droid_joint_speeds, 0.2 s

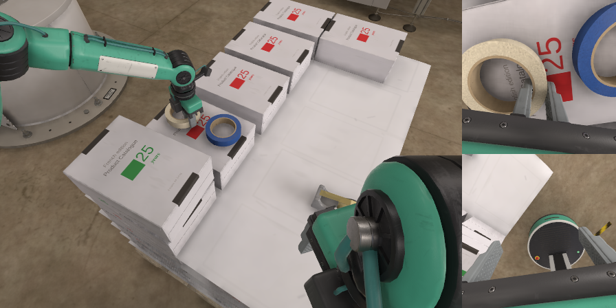R joints 107 3 -73 71 -78 112 -107, 573 75 1097, 0 0 -100, 0 -100 0, 110. L joints -46 107 16 80 109 -62 15, 501 684 733, 0 0 -100, 35 -94 0, 18. Torso joints 482. Camera 463 63 1434, 15 54 -83, 96 -29 -1

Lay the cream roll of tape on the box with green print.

[0.00, 0.00, 0.00, 0.00, 0.00, 0.00, 0.00, 0.00, 0.68, -0.15, -0.21, 0.27, -0.24, -0.41, 0.45, 1.00, 0.000]
